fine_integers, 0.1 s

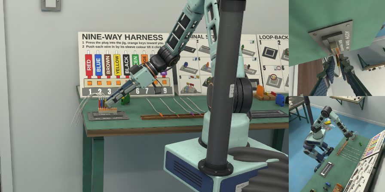R 531 102 58, 27 73 -63, -94 34 0, 15. Base. Camera -752 818 520, 79 -54 -28, -55 -83 5
53130,10237,5767,-13344,19155,6434,1496,0,0,0

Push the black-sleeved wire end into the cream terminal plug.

52851,9651,5967,-13379,19257,6303,1500,-26,-9,-1
